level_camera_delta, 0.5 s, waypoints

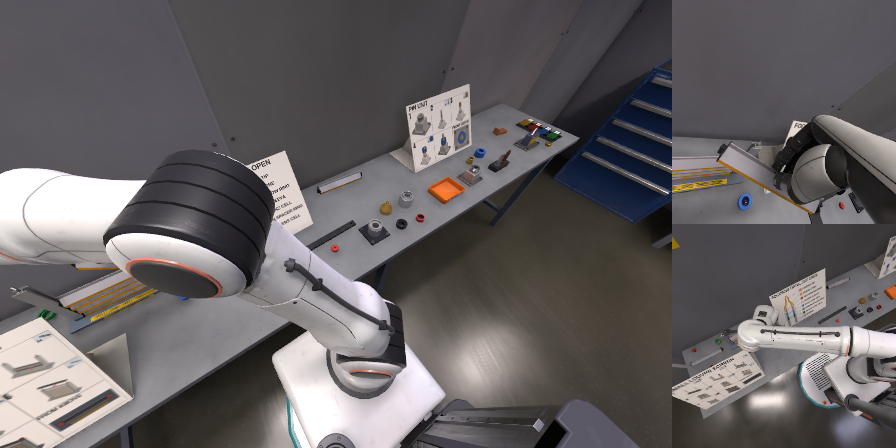R -521 500 299, 2 100 4, 5 -4 100, 0, tips 21 58 176, 33 75 178, 8 78 177, -14 61 79, -32 59 72. Base. Head -34 52. Camera 778, 0 79 62, 100 0 0

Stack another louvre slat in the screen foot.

R401494490501461501500t502516495i498491496m500492497r500500499l501500501 B500500500
